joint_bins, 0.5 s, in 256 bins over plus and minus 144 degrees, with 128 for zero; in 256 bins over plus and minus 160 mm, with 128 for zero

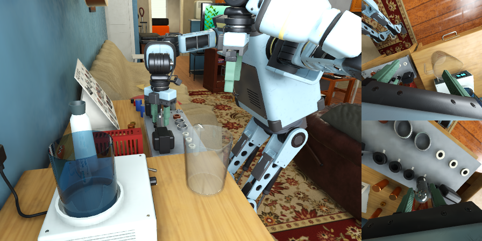R joints 105 -7 -92 71 -95 87 -144, 472 109 127, 0 0 -100, -66 75 0, 41. L joints 129 79 -78 128 -68 110 -162, 327 364 332, 0 0 -100, 57 82 0, 110. Torso joints 450. Base. Camera 625 936 496, -25 -88 -40, -96 26 1

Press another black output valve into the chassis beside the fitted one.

134 135 133 137 133 135 148 96 128 128 128 128 128 128 128 255 128 128 128 128
